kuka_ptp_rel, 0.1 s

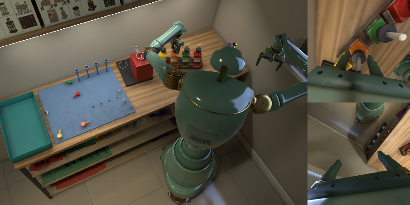R joints 125 57 -94 114 -112 127 -166, 397 -261 1186, 0 0 -100, 0 100 0, 110. L joints 68 46 -56 81 112 -123 -148, 539 345 965, 0 0 -100, -60 -80 0, 52. Torso joints 354. Base. Camera -908 78 2451, 53 15 -83, 32 -95 4

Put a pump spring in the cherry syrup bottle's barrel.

R: PTP_REL {A1 0.01, A2 0.04, A3 0.01, A4 0.05, A5 0.00, A6 0.01, A7 0.01}
L: PTP_REL {A1 1.48, A2 0.37, A3 -0.42, A4 0.43, A5 1.94, A6 -1.58, A7 1.32}
